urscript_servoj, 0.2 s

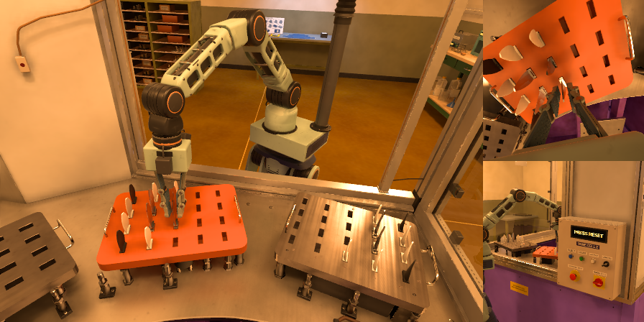R joints 0 41 8 73 -2 61 -31, 648 72 154, 9 6 -99, -61 79 0, 20. Torso joints 421. Base. Camera 946 520 637, -66 -52 -54, -63 77 3
servoj([-0.0072, 0.7163, 0.1379, 1.2691, -0.0405, 1.0672, -0.5326])
rq_move(219)
set_torso([0.421])
set_base([0.000, 0.000, 0.0000])

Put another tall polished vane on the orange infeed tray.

rq_move(200)
set_base([0.000, 0.000, 0.0003])
